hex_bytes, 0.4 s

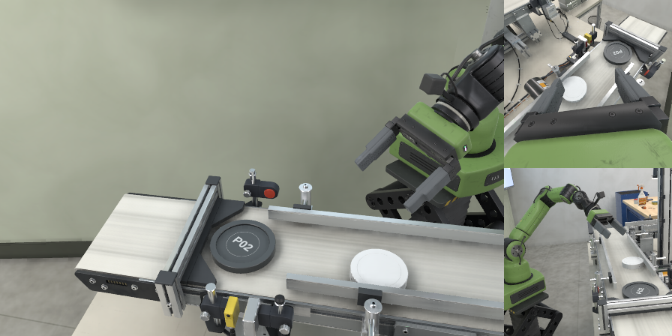R 170 471 558, -74 55 -38, -54 -14 83, 94. Camera 618, -5 61 79, 100 7 0

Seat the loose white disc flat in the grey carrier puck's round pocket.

78C69C97CB3F73B699000
